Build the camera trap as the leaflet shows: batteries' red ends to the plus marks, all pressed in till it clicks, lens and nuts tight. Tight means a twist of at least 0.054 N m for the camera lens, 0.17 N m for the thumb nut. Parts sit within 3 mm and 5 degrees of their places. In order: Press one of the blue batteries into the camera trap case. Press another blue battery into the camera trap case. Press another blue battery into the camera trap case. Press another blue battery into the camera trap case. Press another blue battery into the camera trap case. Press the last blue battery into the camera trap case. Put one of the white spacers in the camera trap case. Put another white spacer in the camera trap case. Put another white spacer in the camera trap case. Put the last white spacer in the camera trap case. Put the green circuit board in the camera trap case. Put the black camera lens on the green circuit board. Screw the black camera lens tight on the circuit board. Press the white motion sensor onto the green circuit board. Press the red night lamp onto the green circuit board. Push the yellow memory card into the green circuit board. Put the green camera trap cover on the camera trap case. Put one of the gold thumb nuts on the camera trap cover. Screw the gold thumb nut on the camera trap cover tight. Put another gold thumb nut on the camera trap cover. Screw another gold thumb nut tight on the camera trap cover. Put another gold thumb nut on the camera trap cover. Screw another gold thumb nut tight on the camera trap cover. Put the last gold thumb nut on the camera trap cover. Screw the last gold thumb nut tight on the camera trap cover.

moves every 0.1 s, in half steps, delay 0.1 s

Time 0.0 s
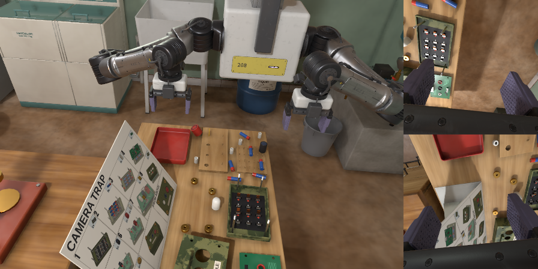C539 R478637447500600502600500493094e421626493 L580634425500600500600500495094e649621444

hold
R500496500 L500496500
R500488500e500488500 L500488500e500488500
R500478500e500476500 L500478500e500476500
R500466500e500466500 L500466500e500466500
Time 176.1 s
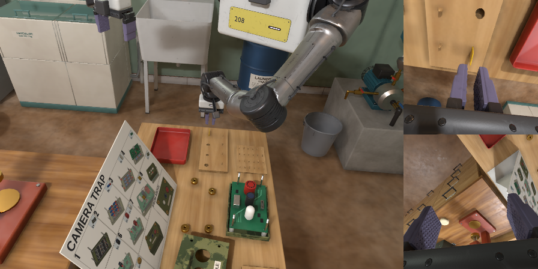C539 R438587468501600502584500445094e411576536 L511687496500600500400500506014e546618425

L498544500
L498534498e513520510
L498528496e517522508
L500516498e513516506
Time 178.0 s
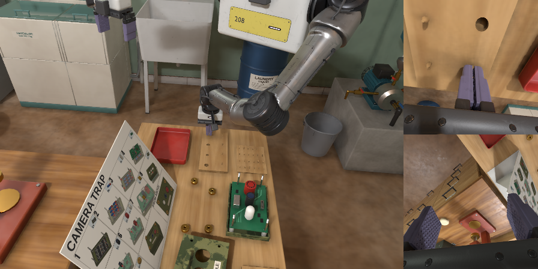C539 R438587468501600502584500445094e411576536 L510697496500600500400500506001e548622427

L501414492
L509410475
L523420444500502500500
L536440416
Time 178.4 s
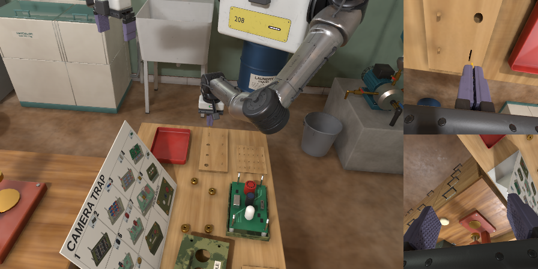C539 R438587468501600502584500445094e411576536 L511680493500600500400500506001e548614418

L547468393
L552490383500502498500
L555502380
L555502378
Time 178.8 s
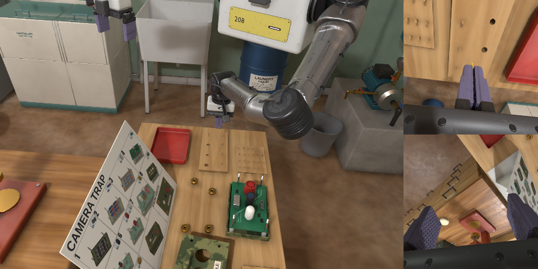C539 R438587468501600502584500445094e411576537 L520674471500600500400500508001e564605400

L555502376498502500500e599442431
L557502376e602438440
L557502378500502500500
L557504380500502498500
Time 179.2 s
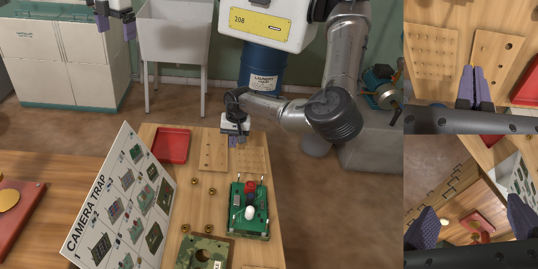C539 R438587468501600502584500445094e411576537 L531675446500600500400500509001e585593387

L555504380
L551502379500502500500
L553502381e602464490
L554504386500502500500e597476500
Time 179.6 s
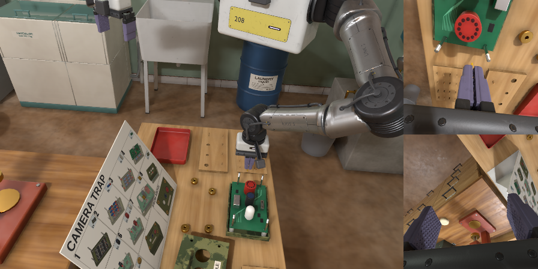C539 R438587468501600502584500445094e411576537 L542675421500600500401500510001e605583382

L548518405
L533532425498502500500
L515544458
L504544482
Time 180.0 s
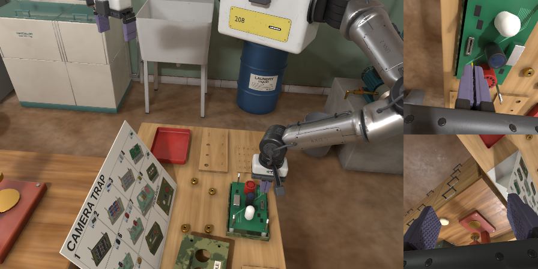C539 R438587468501600502584500445094e411576537 L551680403500600500401500512001e615583383

L498534498
L498520500
L498508500
hold
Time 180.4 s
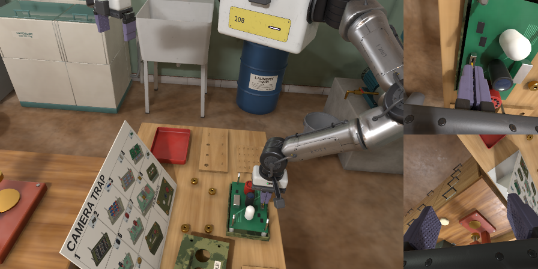C539 R438587468501600502584500445094e411576536 L550686402500600500401500512001e613586384

hold
hold
L498500498
L497500496
hold
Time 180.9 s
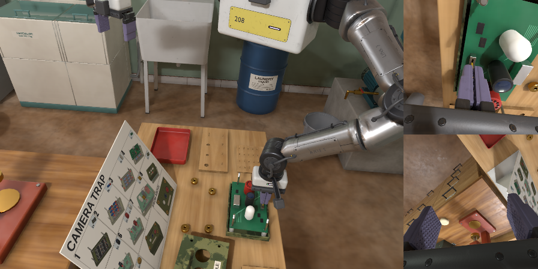C539 R438587468501600502584500445094e411576536 L550686402500600500401500512001e613586384

hold
L500502502
L500506502
L500512500
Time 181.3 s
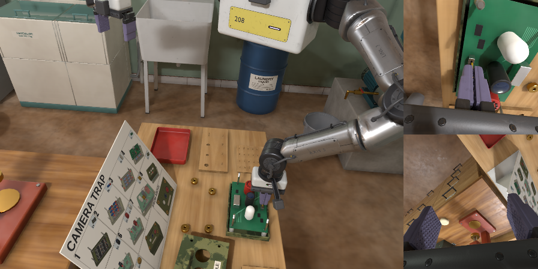C539 R438587468501600502584500445094e411576536 L550686402500600500401500512001e612586384

L500512498
L500508498500502500500
hold
L500506498500500500500
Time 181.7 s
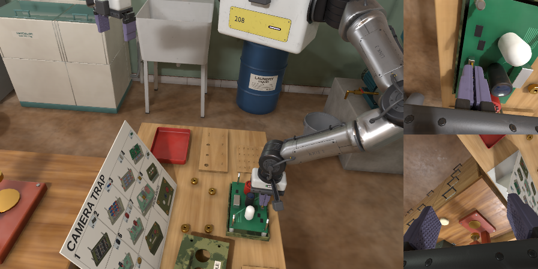C539 R438587468501600502584500445094e411576537 L550687401500600500401500512001e612587384

hold
hold
L500500498
L500494498
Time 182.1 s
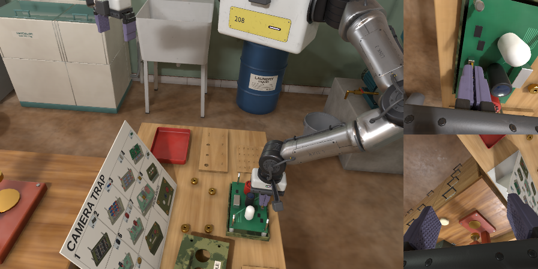C539 R438587468501600502584500445094e411576537 L550687401500600500401500512001e612587384

L500492498
hold
hold
hold
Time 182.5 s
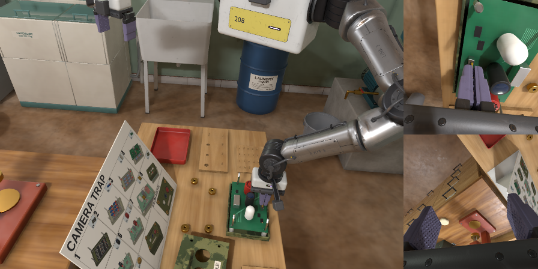C539 R438587468501600502584500445094e411576536 L550686401500600500401500512001e613586384

L500504500
L502508500
L502510502
L502508502
L500506500
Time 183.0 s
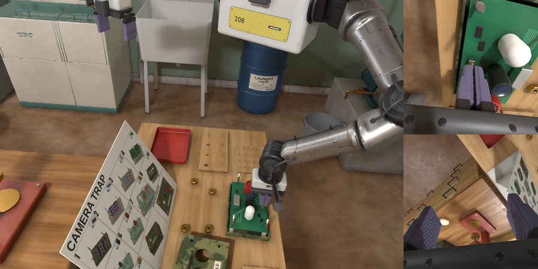C539 R438587468501600502584500445094e411576536 L550688401500600500401500512001e612587384

hold
hold
hold
L500506500
L498514498
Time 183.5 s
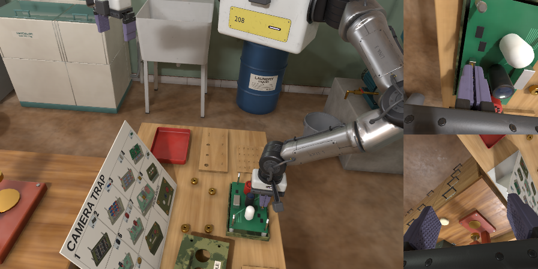C539 R438587468501600502584500445094e411576536 L550688401500600500401500512001e612587384

L500518498
L500518500
L500514500
hold
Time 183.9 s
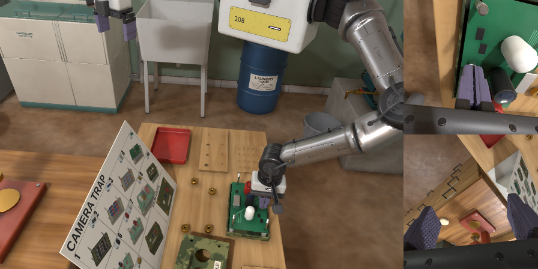C539 R438588468501600502584500445094e411576536 L550690401500600500401500512001e612588384

hold
L500508500500500500514
L500504500500500500510
hold
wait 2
